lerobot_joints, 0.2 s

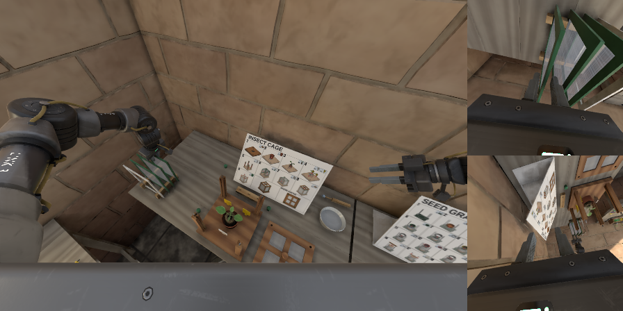R joints 70 95 -84 106 -44 31 -131, 407 -488 364, 35 62 -70, -87 50 1, 38. L joints 86 32 -122 72 -61 -13 14, 617 405 194, 18 29 -94, -87 50 -1, 22. Torso joints 942. Base. Head 0 52. Camera 126 0 831, 62 0 -79, 0 -100 0
{"right_j1.pos": 70.3, "right_j2.pos": 95.3, "right_j3.pos": -84.2, "right_j4.pos": 106.1, "right_j5.pos": -43.8, "right_j6.pos": 31.1, "right_j7.pos": -130.7, "right_grip.pos": 35, "left_j1.pos": 86.1, "left_j2.pos": 31.6, "left_j3.pos": -121.5, "left_j4.pos": 72.4, "left_j5.pos": -60.9, "left_j6.pos": -13.4, "left_j7.pos": 14.1, "left_grip.pos": 20, "t1.pos": 942.4, "forward.pos": 0.0, "left.pos": 0.0, "turn_left.pos": 0.0, "pan.pos": 0.0, "tilt.pos": 51.9}

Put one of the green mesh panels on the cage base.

{"right_j1.pos": 70.3, "right_j2.pos": 95.3, "right_j3.pos": -84.2, "right_j4.pos": 106.1, "right_j5.pos": -43.8, "right_j6.pos": 31.1, "right_j7.pos": -130.7, "right_grip.pos": 35, "left_j1.pos": 86.1, "left_j2.pos": 31.6, "left_j3.pos": -121.5, "left_j4.pos": 72.4, "left_j5.pos": -60.9, "left_j6.pos": -13.4, "left_j7.pos": 14.1, "left_grip.pos": 0, "t1.pos": 942.4, "forward.pos": 0.1, "left.pos": 0.0, "turn_left.pos": 0.0, "pan.pos": 0.0, "tilt.pos": 51.9}
